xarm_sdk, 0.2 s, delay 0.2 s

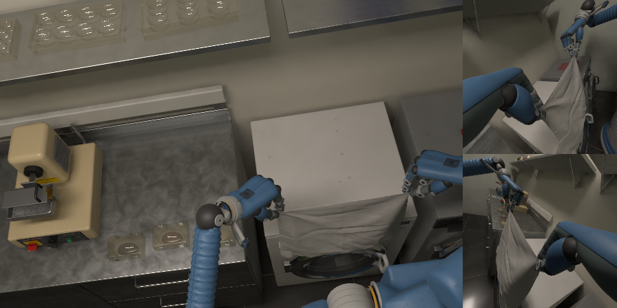R 411 4 319, 2 31 -95, 63 73 25, 0, tips 25 66 199, 30 90 201, 11 72 101, -19 69 90. L 408 454 322, 4 -29 -96, -70 68 -23, 0, tips 26 -60 199, 31 -84 201, 11 -72 101, -18 -69 90. Camera -227 442 1847, 50 8 -86, -9 -99 -14
right.set_servo_cartesian([410.8, 4.4, 318.9, 165.5, -10.4, 142.0])
right.set_gripper_position(0)
right.move_thumb(25.2, 66.1, 198.7)
right.move_index(29.9, 89.9, 201.2)
right.move_middle(11.1, 72.1, 101.4)
right.move_ring(-18.6, 69.0, 89.7)
left.set_servo_cartesian([407.6, 454.2, 322.0, -166.4, -10.1, -136.5])
left.set_gripper_position(0)
left.move_thumb(26.2, -60.2, 198.6)
left.move_index(30.8, -83.9, 200.5)
left.move_middle(11.1, -71.8, 101.5)
left.move_ring(-18.5, -69.1, 89.6)

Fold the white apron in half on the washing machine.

right.set_servo_cartesian([474.9, 3.6, 234.1, 168.3, -13.1, 135.6])
right.move_thumb(27.1, 77.8, 195.1)
right.move_index(31.7, 78.3, 197.7)
right.move_ring(-18.6, 69.0, 89.6)
left.set_servo_cartesian([470.2, 455.5, 236.8, -168.8, -9.7, -131.4])
left.set_gripper_position(1)
left.move_thumb(27.0, -70.3, 195.8)
left.move_index(31.9, -74.9, 197.9)
left.move_middle(11.1, -71.3, 101.7)
left.move_ring(-18.5, -69.2, 89.6)
